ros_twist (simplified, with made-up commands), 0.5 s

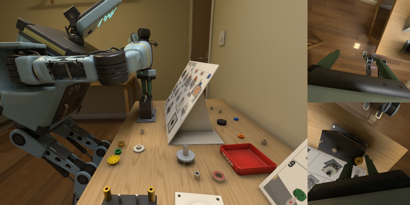R 485 -4 114, 0 0 -100, -66 75 0, 36. L 448 363 248, 0 0 -100, 0 -100 0, 110. Base. Camera 570 -757 297, -6 95 -30, 100 5 -5

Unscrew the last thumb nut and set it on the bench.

right_twist: {linear: {x: 0.000, y: 0.000, z: 0.000}, angular: {x: 0.00, y: 0.00, z: -1.16}}
right_gripper: {position: 0.036}
left_twist: {linear: {x: 0.000, y: 0.000, z: 0.000}, angular: {x: 0.00, y: 0.00, z: 0.00}}
left_gripper: {position: 0.110}
cmd_vel: {linear: {x: 0.000, y: 0.000}, angular: {z: 0.000}}
